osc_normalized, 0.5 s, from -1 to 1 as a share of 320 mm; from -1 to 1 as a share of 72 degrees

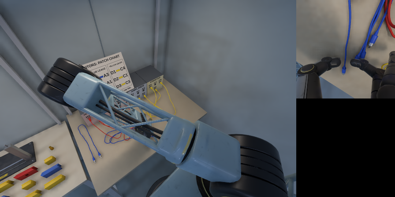R 495 -72 14, 2 -22 -97, 82 -56 14, 24, tips 0 -25 158, 30 124 157, 0 23 160, -30 124 157. Camera 142 217 952, 51 -42 -75, -64 -77 0

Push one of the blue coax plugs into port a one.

[-0.001, -0.001, 0.051, -0.004, 0.003, 0.000, 0.67, 0.000, 0.000, 0.000, 0.000, 0.000, 0.000, 0.000, 0.000, 0.000, 0.000, 0.000, 0.000]
